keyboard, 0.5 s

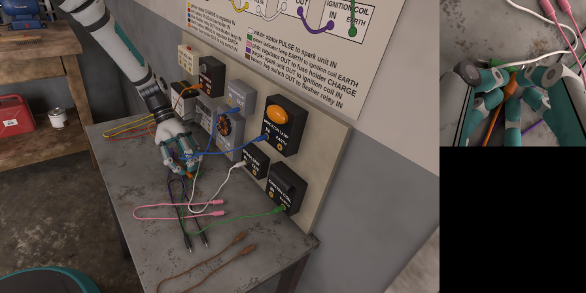R -70 530 607, 43 72 -54, -88 21 -42, 22, tips 0 -20 146, 18 -6 146, 11 15 146, -10 14 145, -18 -6 146. Base. Camera 553, 3 59 80, 100 -5 0

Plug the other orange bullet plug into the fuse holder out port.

> r2 s2 i1 e1 l1 z8 ring -2 2 1 little -2 -1 0
